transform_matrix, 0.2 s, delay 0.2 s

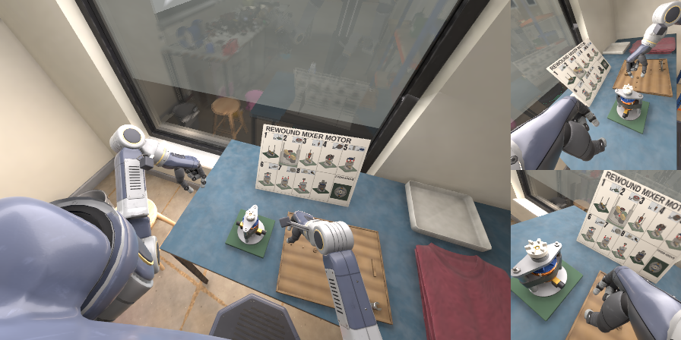R 379 2 118, -21 24 -95, 97 18 -17, 18, tips 15 24 125, 15 70 126, 6 43 74, -10 41 66, -21 39 60. L 381 337 229, -22 -26 -94, -76 65 1, 13, tips 15 -27 125, 15 -66 126, 7 -43 74, -10 -41 66, -21 -39 60. Base. Camera 104 28 764, 60 22 -77, 34 -94 0
right matrix: -0.126 0.970 -0.207 0.379 0.954 0.175 0.244 0.002 0.273 -0.166 -0.948 0.118; gripper: 0.018; thumb: 0.015 0.024 0.125; index: 0.015 0.070 0.126; middle: 0.006 0.043 0.074; ring: -0.010 0.041 0.066; little: -0.021 0.039 0.060
left matrix: -0.605 -0.764 -0.224 0.381 -0.719 0.645 -0.258 0.337 0.342 0.005 -0.940 0.229; gripper: 0.013; thumb: 0.015 -0.027 0.125; index: 0.015 -0.066 0.126; middle: 0.007 -0.043 0.074; ring: -0.010 -0.041 0.066; little: -0.021 -0.039 0.060
base: 0.000 0.000 0.000

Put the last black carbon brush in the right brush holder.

right matrix: -0.275 0.953 -0.127 0.380 0.904 0.302 0.303 -0.032 0.327 -0.032 -0.944 0.159; thumb: 0.015 0.024 0.124; index: 0.015 0.069 0.126; middle: 0.006 0.043 0.075; little: -0.021 0.039 0.059
left matrix: -0.605 -0.764 -0.224 0.381 -0.719 0.645 -0.257 0.337 0.341 0.005 -0.940 0.229; thumb: 0.015 -0.027 0.124; index: 0.016 -0.066 0.126
